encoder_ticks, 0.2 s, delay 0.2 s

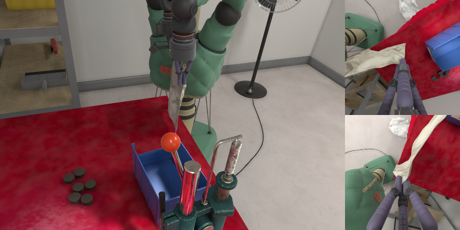R joints -37 21 11 112 -18 38 131, 400 89 965, 10 18 -98, 98 16 13, 4. L joints -6 16 30 75 -25 64 154, 553 186 966, -2 5 -100, 70 71 2, 4. Torso joints 155. Camera 1326 480 1442, -74 -30 -60, -42 90 7
1626,2285,2177,3327,1840,2480,3534,4,1976,2229,2394,2903,1759,2781,3800,4,155

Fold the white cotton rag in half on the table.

1784,2300,2196,3339,1899,2406,3355,2,1930,2360,2399,2815,1746,2757,3857,0,155
